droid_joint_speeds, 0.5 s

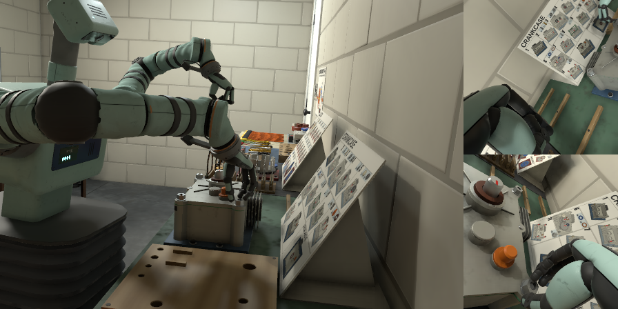R joints 100 52 -78 101 104 -58 32, 525 -14 986, 1 1 -100, 54 84 1, 17, tips 13 22 104, 18 50 103, 4 54 104. L joints 86 129 -49 128 138 -77 40, 362 358 1144, 0 0 -100, -98 19 0, 0, tips 18 -37 67, 14 -40 105, 5 -37 62. Torso joints 202. Camera 742 -872 1241, -26 95 -18, 96 28 6

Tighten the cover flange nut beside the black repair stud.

[-0.19, -0.12, 0.26, -0.33, 0.69, -0.27, -1.21, 0.67, 0.000, 0.000, 0.000, 0.001, -0.002, 0.001, 0.000, -0.006, -0.001, 0.01, 0.03, 0.00, 0.02, 0.02, 0.00, -0.01, 1.00, 0.000, 0.000, 0.000, 0.000, 0.000, 0.000, 0.000, 0.000, 0.000, 0.000]
